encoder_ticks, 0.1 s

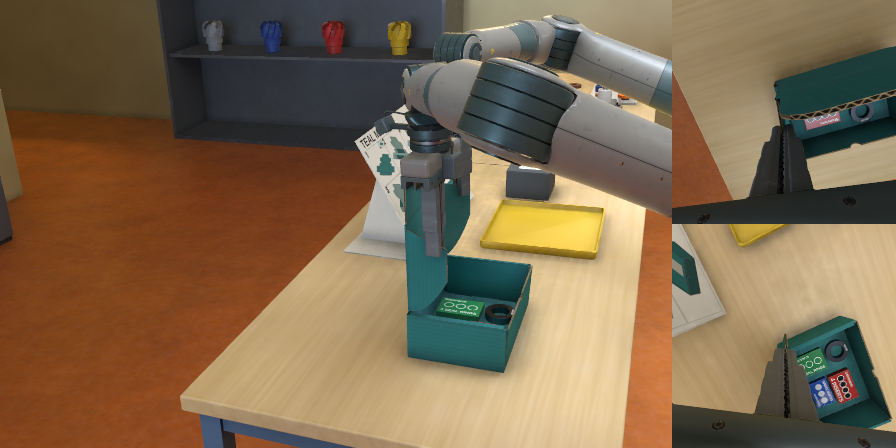R joints 106 30 -91 100 -73 95 15, 581 -122 992, -4 0 -100, -83 56 3, 2. L joints 122 33 -112 105 116 -81 55, 562 158 993, -4 0 -100, -16 -99 0, 2. Torso joints 596. Base. Camera 282 1271 1511, 35 -86 -38, -93 -35 -5
3259,2391,1007,3184,1217,3128,2213,2,3431,2421,772,3240,3372,1123,2677,2,596,0,0,2048

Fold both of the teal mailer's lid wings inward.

3263,2387,1002,3188,1223,3124,2276,3,3443,2402,755,3234,3389,1137,2803,4,595,0,0,2048
